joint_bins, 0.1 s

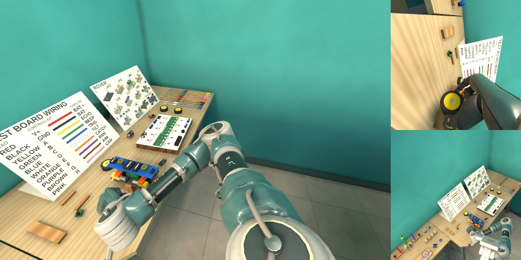R joints 68 51 -97 129 11 -93 46, 483 -184 845, 27 -64 -72, 92 39 0, 33, tips 15 14 124, 16 80 126, 6 45 63, -10 43 56, -22 42 50. Torso joints 647. Base. Head -53 37. Camera 105 -73 1383, 48 -64 -60, -80 -60 0

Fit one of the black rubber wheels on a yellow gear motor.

126 127 124 123 120 123 128 48 128 128 128 128 128 128 128 128 128 128 128 128 128 128 128 128 128 128 128 128 128
